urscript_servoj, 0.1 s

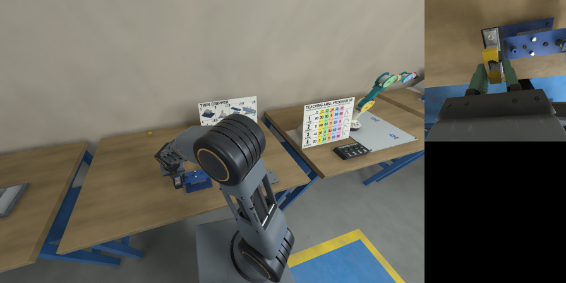R joints -40 22 116 -12 33 42, 411 263 168, 21 3 -98, 13 -99 0, 33. Torso joints 584. Base. Head -10 46. Camera 20 153 763, 68 -12 -72, -17 -98 0
servoj([-0.6927, 0.3772, 2.0216, -0.2145, 0.5702, 0.7369])
rq_move(166)
set_torso([0.584])
set_base([0.000, 0.000, 0.0000])
set_head([-0.1746, 0.8033])

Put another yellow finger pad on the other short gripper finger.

servoj([-0.6921, 0.3770, 2.0184, -0.2153, 0.5674, 0.7376])
rq_move(143)
set_base([0.000, 0.000, 0.0002])
set_head([-0.1722, 0.8035])
